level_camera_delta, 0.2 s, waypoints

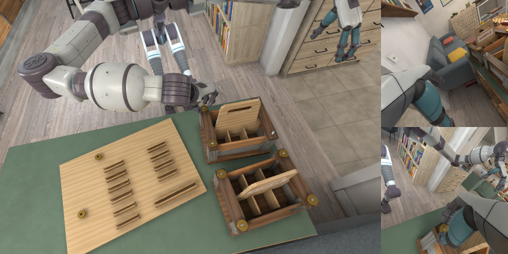R 9 605 449, 6 100 2, 70 -6 71, 26, tips 22 33 153, 34 79 155, 9 81 154. L 477 477 605, 1 100 0, -34 0 94, 119, tips 21 14 152, 30 -130 154, 6 -130 154. Camera 1523, -6 86 50, 100 7 0

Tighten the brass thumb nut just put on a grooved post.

R501501499500462502493t500503499i500501499m500500499 L501500500500500500500
